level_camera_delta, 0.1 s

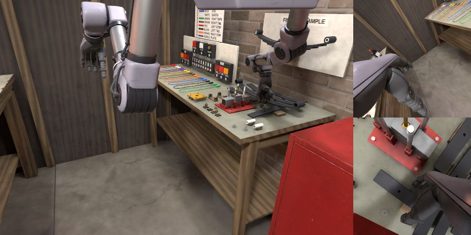R 475 440 1146, 30 58 -76, -22 81 54, 47, tips 15 4 125, 24 89 125, 5 44 74, -11 40 66, -27 37 59. L -285 210 879, 0 100 0, 45 0 -89, 96, tips 15 12 123, 26 -105 124, 5 -106 125, -16 -106 122, -40 -102 103. Base. Camera 1353, 0 41 91, 100 1 0

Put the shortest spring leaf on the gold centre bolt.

R502509496501500500501t500500500i500500500m500500500r500500500l500500500 L500500500500500500500 B500500500
